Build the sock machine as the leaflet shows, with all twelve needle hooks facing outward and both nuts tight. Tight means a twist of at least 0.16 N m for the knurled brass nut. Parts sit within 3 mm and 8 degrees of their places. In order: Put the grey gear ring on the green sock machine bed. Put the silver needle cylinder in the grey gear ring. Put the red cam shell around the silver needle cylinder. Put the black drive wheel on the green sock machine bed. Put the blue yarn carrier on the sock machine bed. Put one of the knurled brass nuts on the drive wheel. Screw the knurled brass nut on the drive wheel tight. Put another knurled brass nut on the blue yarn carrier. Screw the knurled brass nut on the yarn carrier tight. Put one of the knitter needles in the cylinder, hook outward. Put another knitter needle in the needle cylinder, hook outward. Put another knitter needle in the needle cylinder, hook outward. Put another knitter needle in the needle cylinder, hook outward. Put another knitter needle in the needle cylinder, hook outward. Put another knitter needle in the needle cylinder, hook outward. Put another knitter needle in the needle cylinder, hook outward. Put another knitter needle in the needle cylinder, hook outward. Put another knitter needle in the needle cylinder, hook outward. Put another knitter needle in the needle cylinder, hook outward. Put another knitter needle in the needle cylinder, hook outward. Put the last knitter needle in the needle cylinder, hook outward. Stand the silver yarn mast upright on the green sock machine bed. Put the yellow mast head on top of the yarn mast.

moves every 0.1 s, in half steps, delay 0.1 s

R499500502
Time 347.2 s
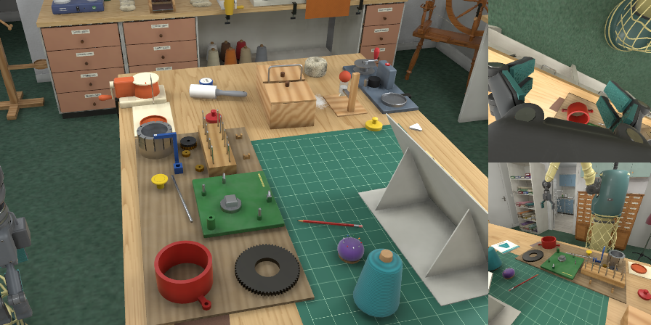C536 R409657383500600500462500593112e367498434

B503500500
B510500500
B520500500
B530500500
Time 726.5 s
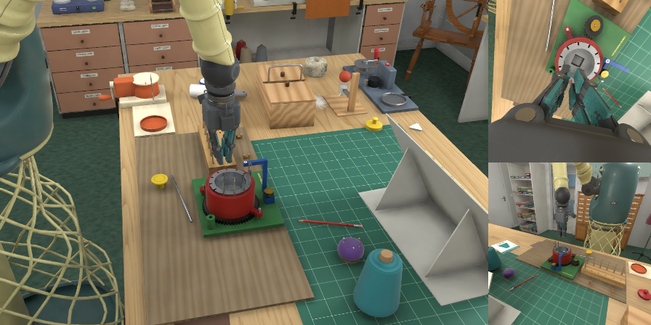C536 R489674506500600500592500538010e457507468

R501500523500464500500
R500500521502464501500
R499500523502466501506
R500500524500466500500
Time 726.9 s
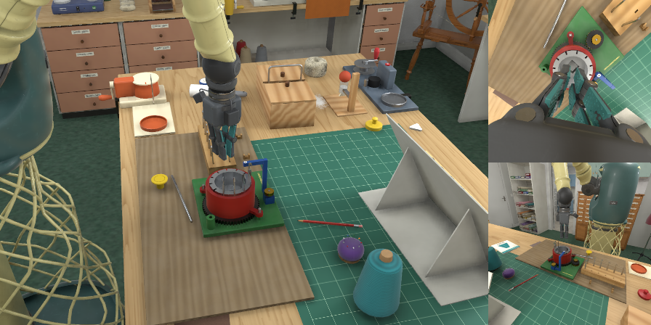C536 R489674511499600500579501562011e459509464

R502500525500464500500e509514489
R500500524500464500500
R500500524501464498500e512516486
R500500521500464500500
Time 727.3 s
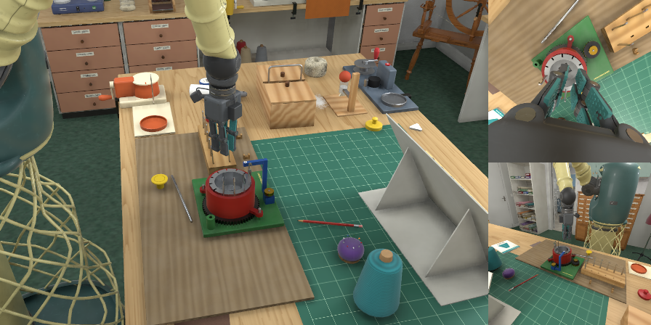C536 R489674517500600500557500582016e462513462

R500500524500464500500
R500500524500464500500
R500500524500464500500
R500500524502464501500e515520486
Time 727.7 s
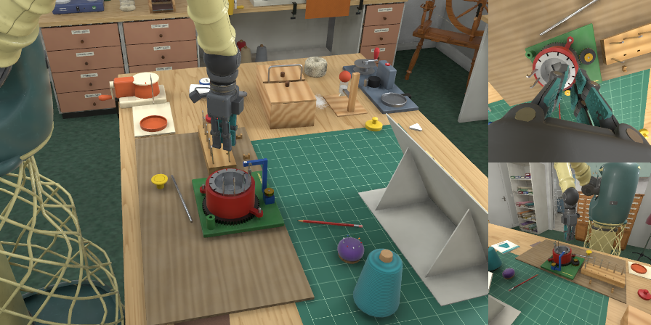C536 R490674521500600499536501593016e464515461

R500502521502464501500
R501504523500466500500e512518492
R500504524500466500500
R500502524501464498500
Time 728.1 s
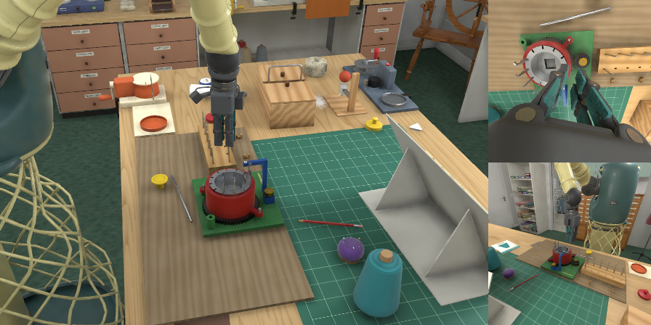C536 R490675526499600499506501600016e468520459

R501500523501464498500
R499502523500464500500e517518496
R499504523500464500500
R500502524500464500500
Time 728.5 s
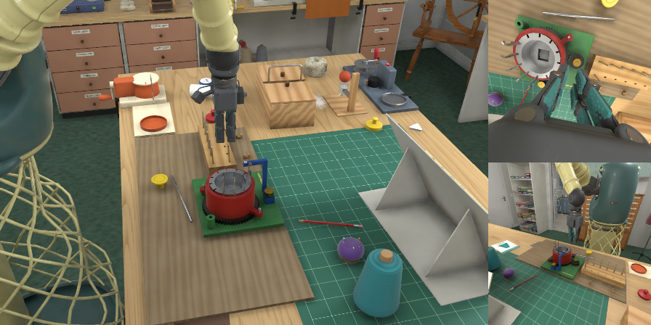C536 R490675531500600500482500598016e470523459

R500502524500464500500
R500502524500464500500e513520498
R501502523500464500500
R501502523502464501500
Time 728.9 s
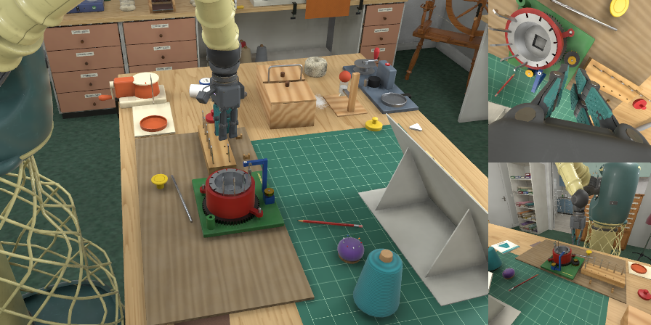C536 R490676536500600499453501588016e473527460

R500502524502464501500
R500502524500464500500
R500504524500464500500e512518505
R500504524500466500500
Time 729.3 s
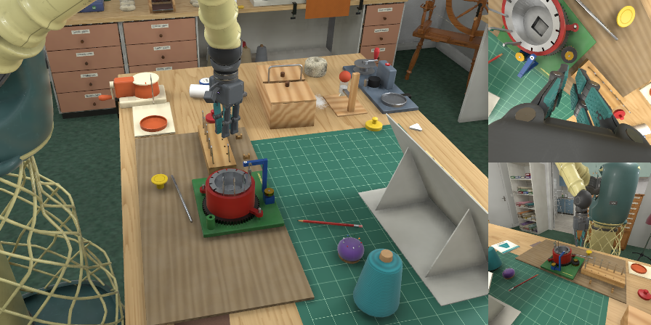C536 R491677541499600499431500573016e476531461

R501506523501466498500
R500504524501464498500e513518506
R499506523500464500500
R501506523500464500500
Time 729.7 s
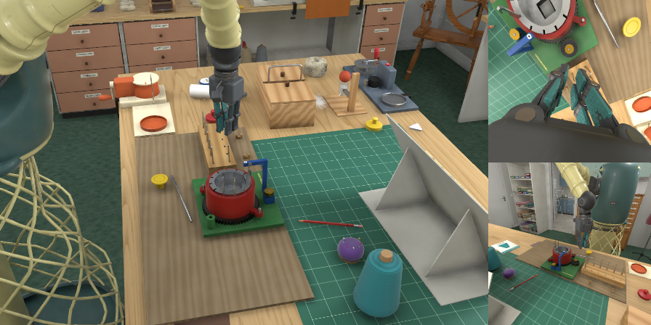C536 R491678546500600500416500555016e478533462

R501508523500464500500
R500508524500464500500
R500508524500464500500e513522509
R499508523500464500500
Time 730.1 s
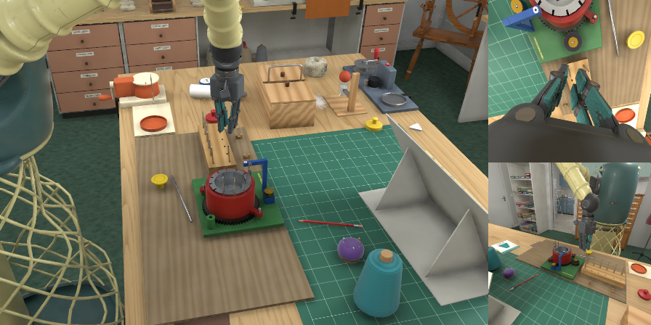C536 R491679551500600499405500530016e480537465

R500510521500464500500
R502510525501464498500
R500514527502464501500e514524512
R499516526502464501500
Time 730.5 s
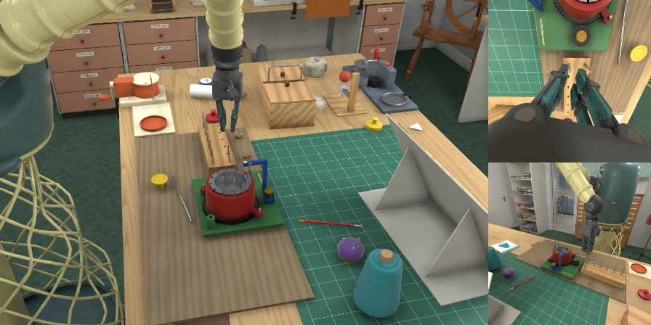C536 R492682556500600500400500500016e483542469

R501522520500466500500
R501532514500474500500e514526518
R499538510501484498500
R499542504501492498500
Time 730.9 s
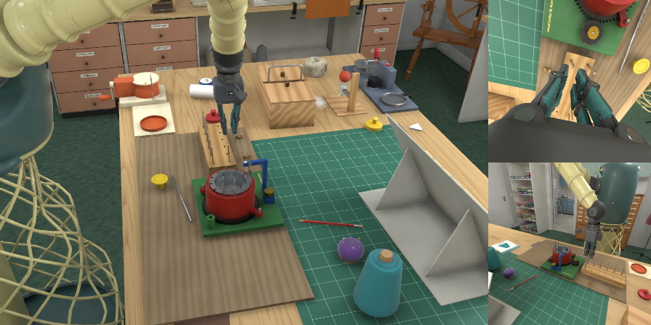C536 R492689560500600500402500480016e486548473

R499538502e512524513
R497524500
hold
hold
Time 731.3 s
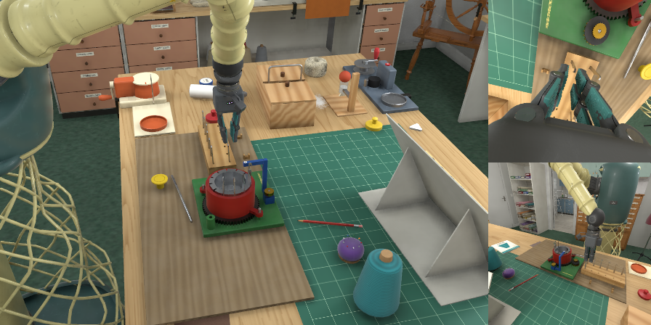C536 R492694560500600500402500479016e488551475

hold
R500500500
hold
R501502498
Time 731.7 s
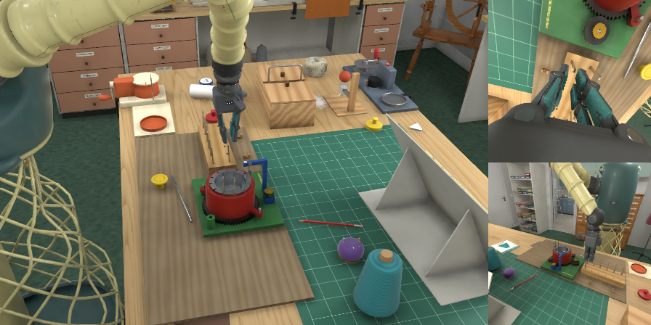C536 R492694560500600500402500479016e488551475

hold
hold
hold
R496502502
R493506502
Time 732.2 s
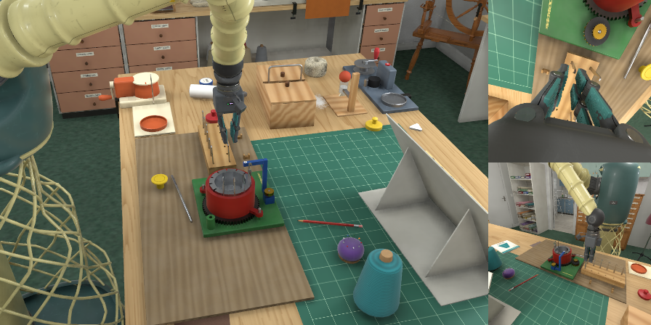C536 R492694560500600500402500479016e488551475

R493512502
R496516502
R499524502
R502528501
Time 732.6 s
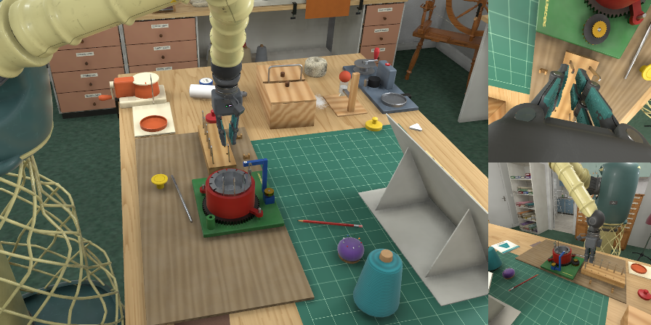C536 R491697560500600500402500479016e488552477

R502524501
R502516501e506516502
R500508500
hold
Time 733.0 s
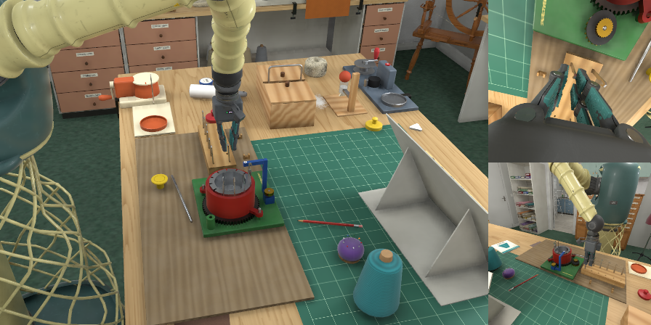C536 R491702560500600500402500479016e490556478

hold
hold
R499500502
hold
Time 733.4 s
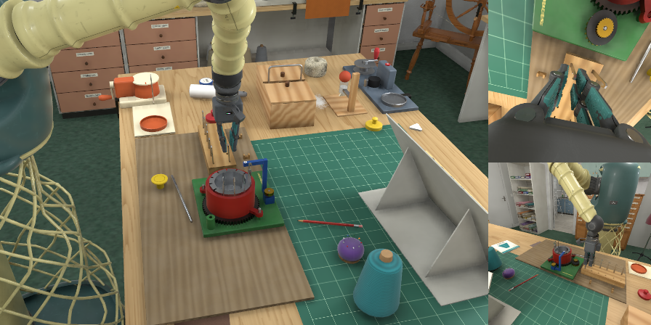C536 R491702560500600500402500479016e490556478

hold
R499498502
hold
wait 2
R500500500500500500484
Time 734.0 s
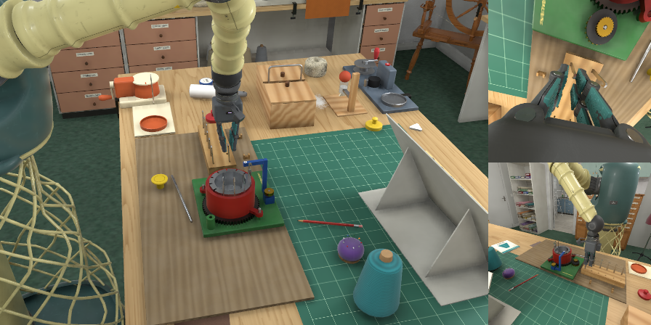C536 R491702560500600500402500479016e490556479

R502500501
hold
hold
hold
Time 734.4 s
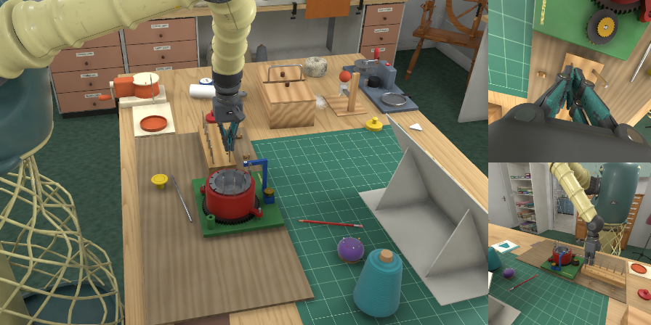C536 R491702560500600500402500479002e490556479

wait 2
R499478502
R499454502
R499428502e483460471
R500414500
